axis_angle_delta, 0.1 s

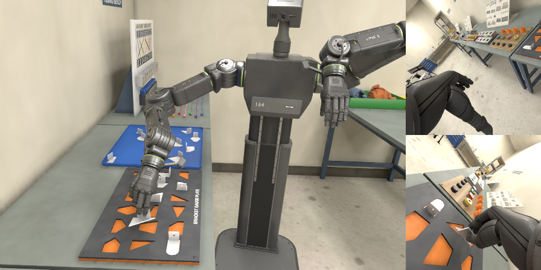R 673 -354 82, 19 -18 -97, 98 9 17, 0, tips 12 34 104, 20 45 105, 5 45 105, -8 36 47, -18 35 43. L 460 116 324, 0 0 -100, -100 0 0, 81, tips 13 10 103, 18 -89 104, 3 -90 105, -11 -90 102, -24 -88 86. Base. Camera 1340 -87 571, -92 -15 -35, -18 98 4

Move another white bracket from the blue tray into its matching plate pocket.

right position: 3.4 1.3 -2.0; rotation: -0.12 -0.47 0.88 2.6; thumb: 0.2 1.3 -0.5; index: -0.1 -0.6 -0.2; middle: 0.0 -0.6 -0.3; ring: 0.0 0.0 0.0; little: 0.0 0.0 0.0
left position: 0.0 0.0 0.0; rotation: -0.94 -0.27 -0.22 0.1
base: 0.0 0.0 0.0
